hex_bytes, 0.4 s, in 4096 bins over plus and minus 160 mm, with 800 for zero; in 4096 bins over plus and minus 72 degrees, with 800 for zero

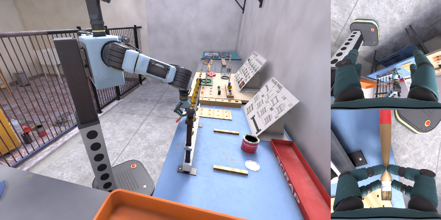R 109 578 979, -1 100 0, -86 0 51, 1, tips 19 -8 107, 19 9 107, -19 18 108, -19 -17 108. L -306 314 1404, 20 92 -32, 84 0 54, 112, tips 18 66 131, 19 -66 131, -19 -66 131, -19 66 131. Base. Camera 618, -1 47 88, 100 3 0

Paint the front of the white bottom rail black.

9D87BC7BC80181BA1DFFF800800800800800800800800800800800800800800800800800800000800800800800800800800800800800800800800800800
